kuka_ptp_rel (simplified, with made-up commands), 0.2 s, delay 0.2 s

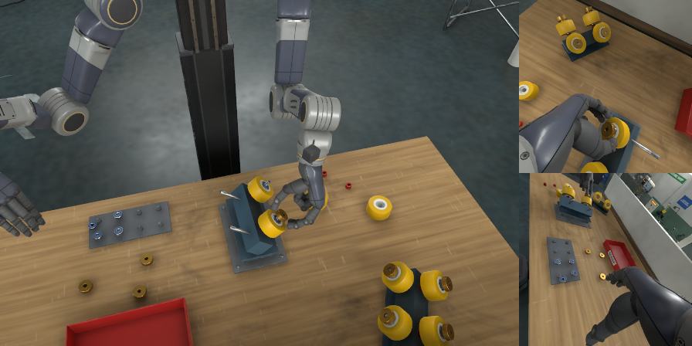R joints 69 44 -19 76 56 -113 -74, 389 -492 153, 0 0 -100, 71 70 0, 96, tips 15 -12 123, 21 106 124, 4 106 125, -13 107 122, -28 104 102. L joints -18 29 11 93 5 -99 71, 527 60 129, 0 -71 -71, -58 -57 57, 37, tips 16 -21 124, 24 -73 125, 6 -73 126, -10 -40 66, -21 -39 60. Torso joints 665. Base. Camera 1010 -122 870, -63 16 -76, 25 97 0

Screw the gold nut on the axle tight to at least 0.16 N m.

L: PTP_REL {A1 0.05, A2 0.06, A3 0.12, A4 -0.05, A5 0.19, A6 -0.09, A7 0.03}
L: GRIP(28.3)
L: SET_thumb({thumb_x -1.0, thumb_y -5.1, thumb_z 0.0})
L: SET_index({index_x 0.0, index_y 5.0, index_z 0.0})
L: SET_middle({middle_x 0.0, middle_y 4.8, middle_z 0.1})
